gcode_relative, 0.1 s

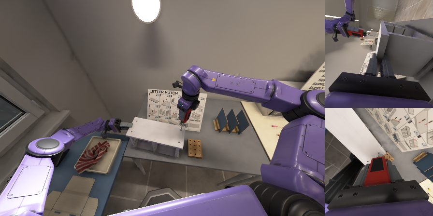R 443 -184 328, 1 1 -100, 61 -79 0, 46. L 531 119 164, -24 -97 0, 0 0 -100, 16. Base. Head -10 48. Camera 126 -13 757, 66 -12 -74, -17 -98 0

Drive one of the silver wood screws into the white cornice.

T1 G91 G1 X0.0 Y0.0 Z0.0 A0.0 B0.0 C0.0 S36.0
T2 G91 G1 X0.0 Y0.0 Z0.0 A0.0 B0.0 C0.0 S0.0
